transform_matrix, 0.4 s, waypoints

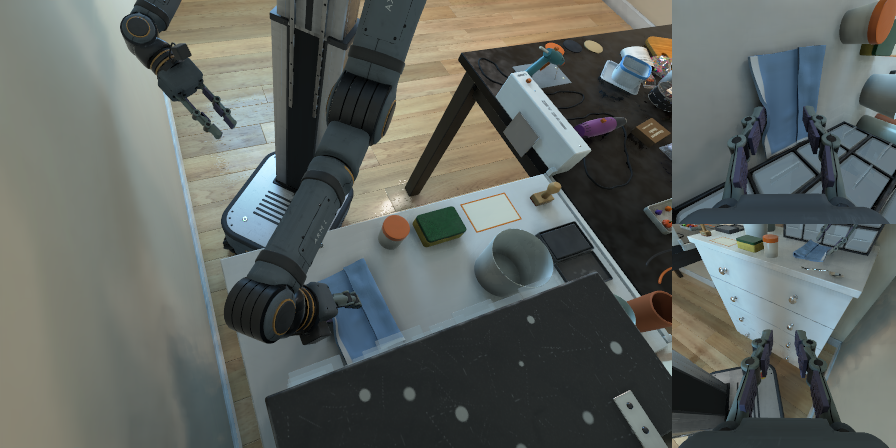R 229 -55 854, 20 88 -42, 97 -22 0, 29. L 473 341 842, -43 37 -82, -61 55 57, 50. Camera 655 334 1450, -48 -10 -87, -42 90 13
right matrix: 0.090 0.975 0.203 0.229 0.414 -0.222 0.883 -0.055 0.906 0.005 -0.424 0.854; gripper: 0.029
left matrix: -0.666 -0.612 -0.426 0.473 -0.746 0.551 0.374 0.341 0.006 0.567 -0.824 0.842; gripper: 0.050

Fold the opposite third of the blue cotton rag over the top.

right matrix: 0.089 0.975 0.204 0.229 0.413 -0.223 0.883 -0.055 0.906 0.005 -0.423 0.853
left matrix: -0.666 -0.612 -0.426 0.480 -0.746 0.551 0.374 0.336 0.006 0.567 -0.824 0.838; gripper: 0.032
